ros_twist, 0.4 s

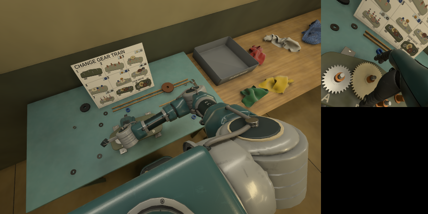R 376 48 918, 0 -1 -100, 100 -7 0, 96, tips 15 -12 123, 24 106 124, 6 106 125, -10 41 65, -22 39 59. Base. Camera 109 -29 1615, 40 -19 -90, -43 -90 0

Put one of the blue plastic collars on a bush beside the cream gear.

twist: {linear: {x: 0.001, y: -0.001, z: 0.091}, angular: {x: 0.00, y: 0.00, z: 0.00}}
gripper: {position: 0.096}
thumb: {thumb_x: 0.000, thumb_y: 0.000, thumb_z: 0.000}
index: {index_x: 0.000, index_y: 0.000, index_z: 0.000}
middle: {middle_x: 0.000, middle_y: 0.000, middle_z: 0.000}
ring: {ring_x: 0.000, ring_y: 0.000, ring_z: 0.000}
little: {little_x: 0.000, little_y: 0.000, little_z: 0.000}
cmd_vel: {linear: {x: 0.000, y: 0.000}, angular: {z: 0.000}}
